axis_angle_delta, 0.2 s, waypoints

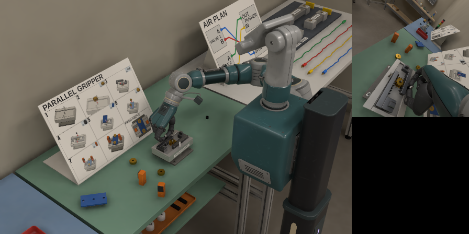R 477 -20 44, 0 1 -100, 4 100 1, 2, tips 18 34 107, 19 56 108, 6 45 63, -10 43 55, -22 42 51. Base. Camera -443 1046 1162, 51 -63 -59, -78 -63 0

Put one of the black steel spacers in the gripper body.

position: 0.0 0.0 0.0; gripper: 0.3; thumb: 0.0 -0.1 0.0; index: 0.0 0.2 0.0; middle: 0.0 0.0 0.0; ring: 0.0 0.0 0.0; little: 0.1 0.0 0.0
base: 0.0 0.0 0.0
